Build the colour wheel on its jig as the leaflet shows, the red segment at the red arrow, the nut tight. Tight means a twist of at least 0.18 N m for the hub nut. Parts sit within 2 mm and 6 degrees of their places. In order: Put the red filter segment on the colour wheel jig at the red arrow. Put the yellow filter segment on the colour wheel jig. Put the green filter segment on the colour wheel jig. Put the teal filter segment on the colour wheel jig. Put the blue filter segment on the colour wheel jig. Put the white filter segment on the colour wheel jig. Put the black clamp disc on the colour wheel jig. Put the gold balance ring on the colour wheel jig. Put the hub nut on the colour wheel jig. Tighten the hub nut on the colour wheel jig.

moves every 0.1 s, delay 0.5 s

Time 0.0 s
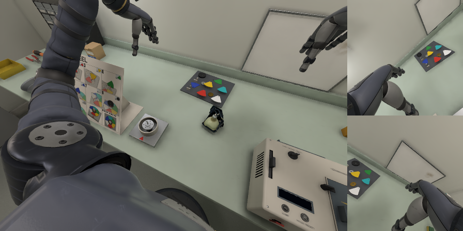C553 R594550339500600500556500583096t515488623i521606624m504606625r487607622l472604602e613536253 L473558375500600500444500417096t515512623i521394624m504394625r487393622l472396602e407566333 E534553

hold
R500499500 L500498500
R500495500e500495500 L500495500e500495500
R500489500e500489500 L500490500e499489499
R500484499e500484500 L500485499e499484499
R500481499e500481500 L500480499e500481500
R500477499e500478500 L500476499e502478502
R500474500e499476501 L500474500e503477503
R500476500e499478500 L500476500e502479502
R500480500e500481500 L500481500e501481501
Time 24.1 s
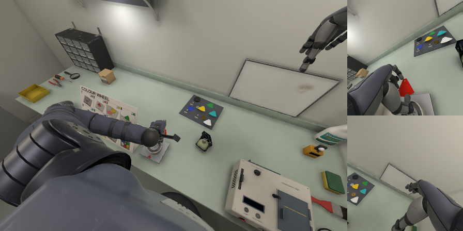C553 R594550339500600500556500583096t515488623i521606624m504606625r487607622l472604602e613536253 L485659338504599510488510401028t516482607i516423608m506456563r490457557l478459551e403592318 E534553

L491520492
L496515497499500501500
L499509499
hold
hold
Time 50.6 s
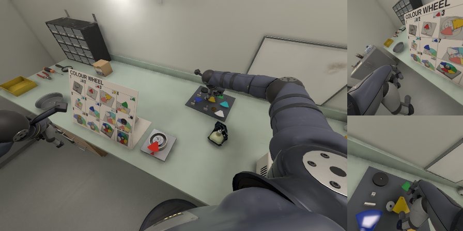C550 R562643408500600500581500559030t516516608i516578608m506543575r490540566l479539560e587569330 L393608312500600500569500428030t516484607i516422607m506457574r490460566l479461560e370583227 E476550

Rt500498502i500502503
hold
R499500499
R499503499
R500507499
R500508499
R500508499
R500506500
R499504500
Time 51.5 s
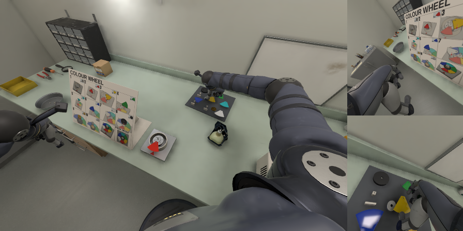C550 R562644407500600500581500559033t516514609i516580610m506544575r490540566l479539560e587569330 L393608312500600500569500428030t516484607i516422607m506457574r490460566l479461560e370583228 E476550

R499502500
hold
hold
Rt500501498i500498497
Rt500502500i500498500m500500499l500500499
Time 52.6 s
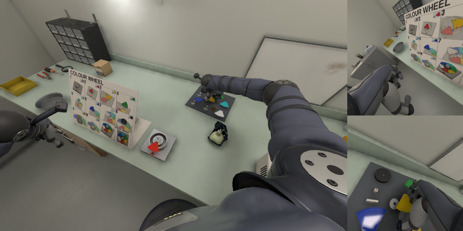C550 R562648407500600500581500559031t516515608i516579609m506544575r490540566l479539560e586571330 L393608312500600500569500428030t516484607i516422607m506457574r490460566l479461560e370583227 E476550

Rr500500497l501500497
Rt501503499i501497499m500500497
Rt501504499i501496499m500500497r500500497l501501498
Rm500500497r500500497l500501498
Rm500500497
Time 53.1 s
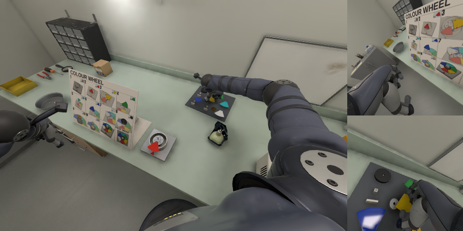C550 R562648407500600500581500559027t516518607i516578608m506544574r490540566l479539559e586571330 L393608312500600500569500428030t516484607i516422607m506457574r490460566l479461560e370583228 E476550

Rt500504499m500500497r500501498l500501498
hold
hold
Rr499501499
R500499500
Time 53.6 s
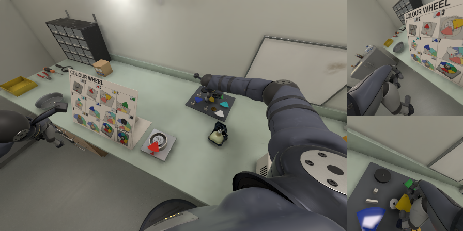C550 R562648407500600500581500559027t516518607i517576608m506544569r490540561l479540555e586571330 L393608312500600500569500428030t516484607i516422607m506457574r490460566l479461560e370583228 E476550

R500497500
R501495500
R500494500
R500494500
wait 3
R499489499500498500500t501505499i500495499
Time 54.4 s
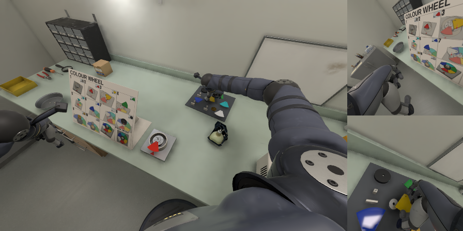C550 R562647407500600500581500559027t516518607i517577608m506544566r490541559l479541554e586571330 L393608312500600500569500428030t516484607i516422607m506457574r490460566l479461560e370583227 E476550

R497476498500496500500r500501499
R493462493500491501500l500500499
R487455486500487502500e523480489
R481457478500485503500e523480488
R475466471500484502500e521485487
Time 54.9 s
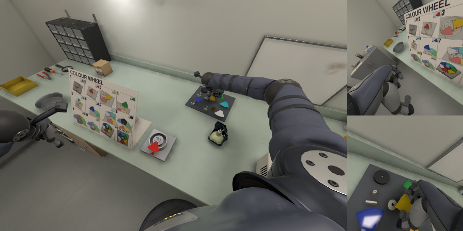C550 R562645407500600500581500559027t516518607i517577608m506544566r490541559l479541554e587570330 L393608312500600500569500428030t516484607i516422607m506457574r490460566l479461560e370583227 E476550

R471476465500484502500e517492488
R468484461501484502500e515493489
R466492458501485503500
R465497458500485503500
R466499459500484502500
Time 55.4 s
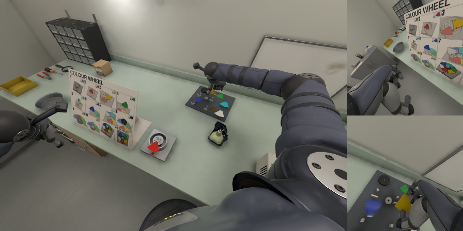C550 R556627402497600501569502572027t517518607i516576608m506544566r490542558l478541553e596562326 L393608312500600500569500428030t516484607i516422607m506457574r490460566l479461560e370583228 E476550

R465500460501484502500
R465500459501484503500
R464500459501485503500
R463500459501485502500e491502508
R463500458501484502500e487502510
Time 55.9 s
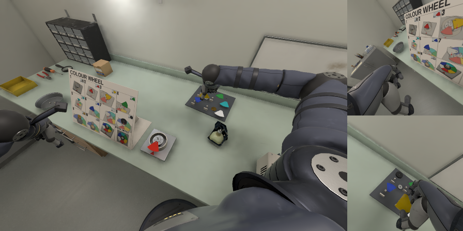C550 R539618381493600501545502589027t517518607i516576608m506544566r490542558l478541553e603559321 L392607312500600500569500428030t516484607i516422607m506457574r490460566l479461560e370583228 E476550

R464500457502484502500e486504511
R466502456502485502500e480506513
R465503457502485502500
R465505458502485502500
R466508459502485502500
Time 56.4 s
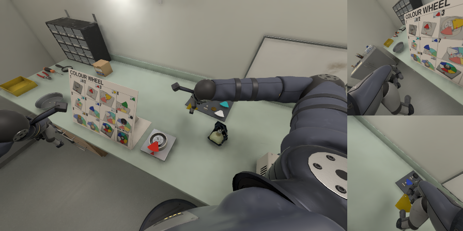C550 R520618359489599502518500598027t517518607i516576608m506544566r490542558l478541553e601561322 L393607312500600500569500428030t516484607i516422607m506457574r490460566l479461560e370583228 E476550

R469512462502485502500
R474516468502487502500t499504499
R480519476501489502500e480514505
R486520484501491501500
R492519491501494501500
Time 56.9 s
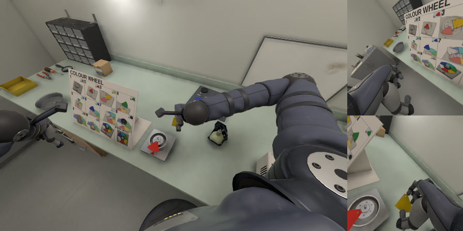C550 R501619336485599502489496599027t517518607i516576608m506544566r490542558l478541553e589565330 L393607312500600500569500428030t516484607i516422607m506457574r490460566l479461560e370583228 E476550

R496515496
R499509499500499501500
R500504500500499500500
hold
R500500500
